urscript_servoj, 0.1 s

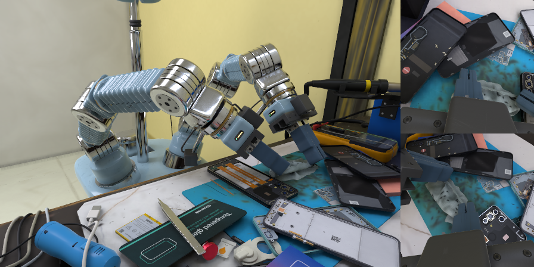R joints 1 48 31 39 -6 63 -56, 742 -70 800, 46 65 -60, 87 -48 14, 1. L joints -27 50 4 39 -45 62 35, 753 23 798, 71 4 -71, 6 -100 0, 1. Torso joints 203. Camera 1040 -453 1031, -76 54 -35, 57 82 2
servoj([0.0247, 0.8327, 0.5327, 0.6746, -0.1050, 1.0965, -0.9837]) # right
rq_move(252) # right
servoj([-0.4680, 0.8789, 0.0703, 0.6776, -0.7891, 1.0814, 0.6084]) # left
rq_move(253) # left
set_torso([0.203])

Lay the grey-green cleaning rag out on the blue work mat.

servoj([0.0259, 0.8318, 0.5324, 0.6768, -0.1051, 1.0941, -0.9838]) # right
rq_move(255) # right
servoj([-0.4698, 0.8769, 0.0678, 0.6831, -0.7926, 1.0743, 0.6125]) # left
rq_move(255) # left
